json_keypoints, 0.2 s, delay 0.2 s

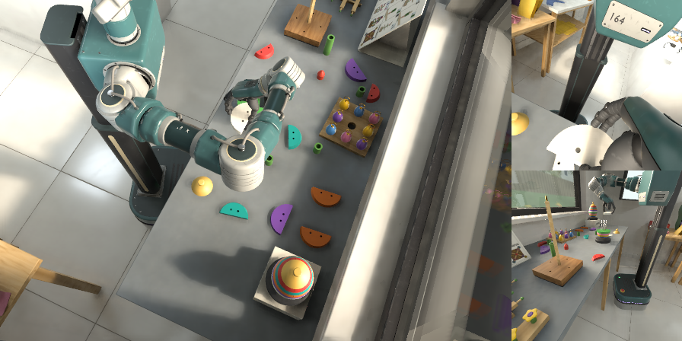R 342 -44 1020, -10 -22 -97, -93 36 1, 50, tips 15 15 124, 24 80 125, 7 80 125, -10 43 56, -21 42 51. Base. Camera 384 -652 2061, 1 38 -93, 100 6 4
{"arm": {"points": [353.3, -16.7, 1136.8, 374.1, -56.2, 1020.1, 309.1, -31.2, 1020.8], "thumb": [14.9, 15.1, 124.5], "index": [23.9, 79.7, 125.3], "middle": [6.5, 79.9, 125.2], "ring": [-10.0, 42.6, 56.3], "little": [-21.4, 41.5, 51.2]}, "base": [0.0, 0.0, 0.000]}

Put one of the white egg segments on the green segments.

{"arm": {"points": [357.9, 66.0, 1144.0, 372.4, 30.3, 1027.1, 321.0, 49.6, 1027.8], "thumb": [16.0, 26.4, 123.1], "index": [22.8, 74.6, 124.3], "middle": [6.1, 73.2, 124.0], "ring": [-10.1, 42.1, 56.4], "little": [-21.1, 41.5, 51.1]}}
